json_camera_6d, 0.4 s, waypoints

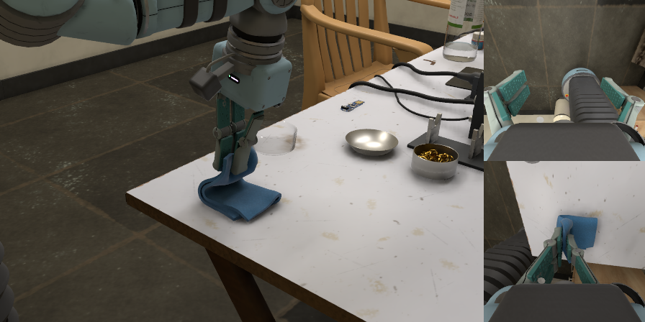R -9 -5 751, -15 81 57, 70 50 -51, 7. L -355 -428 1134, -1 89 45, 74 31 -60, 120. Camera 395, 0 -89 -45
{"right": {"position": [-0.009, -0.005, 0.751], "rotation": [0.696, -0.326, 0.640, 0.702, 0.495, -0.511], "gripper": 0.007}, "left": {"position": [-0.355, -0.428, 1.134], "rotation": [0.670, -0.333, 0.664, 0.743, 0.307, -0.595], "gripper": 0.120}}

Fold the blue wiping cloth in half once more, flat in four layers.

{"right": {"position": [0.003, 0.019, 0.742], "rotation": [0.752, -0.298, 0.588, 0.657, 0.413, -0.631], "gripper": 0.004}, "left": {"position": [-0.355, -0.428, 1.133], "rotation": [0.670, -0.334, 0.664, 0.743, 0.307, -0.595], "gripper": 0.120}}
